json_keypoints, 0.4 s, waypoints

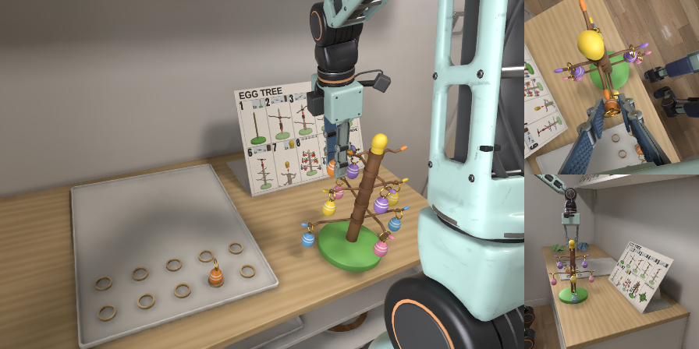R 430 -170 1022, -4 -20 -98, -98 19 0, 27. Base. Camera -60 279 1424, 72 -41 -57, -45 -89 7
{"arm": {"points": [434.5, -145.8, 1139.5, 452.8, -174.4, 1022.0, 406.3, -165.6, 1022.1]}, "base": [0.0, 0.0, 0.000]}

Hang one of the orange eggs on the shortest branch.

{"arm": {"points": [429.0, -172.9, 1132.3, 442.1, -200.6, 1014.8, 406.1, -193.7, 1014.9]}, "base": [-0.4, 0.0, 0.000]}
